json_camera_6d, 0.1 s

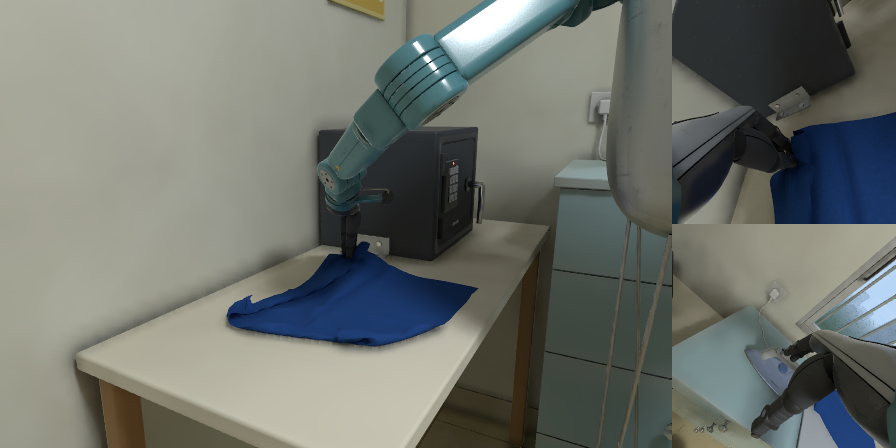R 676 -340 893, 1 97 22, 51 -20 84, 96, tips 15 -12 123, 21 106 124, 4 106 125. L 29 57 1022, 1 95 31, -2 31 -95, 0, tips 15 -40 125, 22 -53 126, 5 -50 126. Camera 1091, -1 -97 -23
{"right": {"position": [0.676, -0.340, 0.893], "rotation": [-0.860, -0.106, 0.498, 0.509, -0.196, 0.838], "gripper": 0.096, "thumb": [0.015, -0.012, 0.123], "index": [0.021, 0.106, 0.124], "middle": [0.004, 0.106, 0.125]}, "left": {"position": [0.029, 0.057, 1.022], "rotation": [1.000, -0.006, -0.018, -0.015, 0.308, -0.951], "gripper": 0.000, "thumb": [0.015, -0.040, 0.125], "index": [0.022, -0.053, 0.126], "middle": [0.005, -0.050, 0.126]}}

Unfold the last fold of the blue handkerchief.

{"right": {"position": [0.676, -0.340, 0.893], "rotation": [-0.860, -0.106, 0.498, 0.510, -0.196, 0.838], "gripper": 0.096, "thumb": [0.015, -0.012, 0.123], "index": [0.021, 0.106, 0.124], "middle": [0.004, 0.106, 0.125]}, "left": {"position": [0.008, 0.046, 1.036], "rotation": [0.999, -0.016, 0.042, 0.045, 0.360, -0.932], "gripper": 0.000, "thumb": [0.017, -0.055, 0.120], "index": [0.020, -0.043, 0.123], "middle": [0.004, -0.045, 0.123]}}
